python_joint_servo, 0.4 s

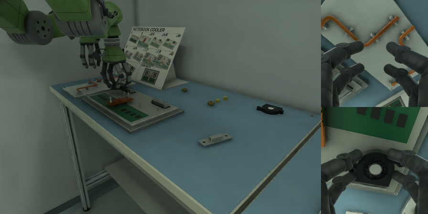R joints -52 31 15 50 138 120 87, 416 224 51, 0 -2 -100, -24 97 -2, 32, tips 18 -23 144, 18 24 145, -18 33 146, -18 -36 147. L joints 34 -12 53 73 118 150 -51, 408 423 105, 0 0 -100, 70 71 0, 29, tips 18 23 146, 18 -22 147, -18 -23 146, -18 23 146. Torso joints 822. Base. Camera 36 -497 283, 59 70 -39, 76 -65 -1
right.servo_j([-0.907, 0.538, 0.270, 0.879, 2.408, 2.101, 1.521])
right.gripper.move(0.032)
right.move_thumb(0.018, -0.023, 0.144)
right.move_index(0.018, 0.024, 0.145)
right.move_middle(-0.018, 0.033, 0.146)
right.move_ring(-0.018, -0.036, 0.147)
left.servo_j([0.600, -0.211, 0.917, 1.277, 2.060, 2.616, -0.888])
left.gripper.move(0.029)
left.move_thumb(0.018, 0.023, 0.146)
left.move_index(0.018, -0.022, 0.147)
left.move_middle(-0.018, -0.023, 0.146)
left.move_ring(-0.018, 0.023, 0.146)
torso.move(0.822)
base.move(0.000, 0.000, 0.000)

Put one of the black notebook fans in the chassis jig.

right.servo_j([-0.908, 0.520, 0.270, 0.897, 2.415, 2.081, 1.524])
right.gripper.move(0.017)
right.move_thumb(0.018, -0.022, 0.144)
right.move_index(0.018, 0.018, 0.144)
right.move_middle(-0.018, 0.018, 0.143)
right.move_ring(-0.018, -0.017, 0.143)
left.move_index(0.018, -0.023, 0.147)
left.move_middle(-0.018, -0.022, 0.146)
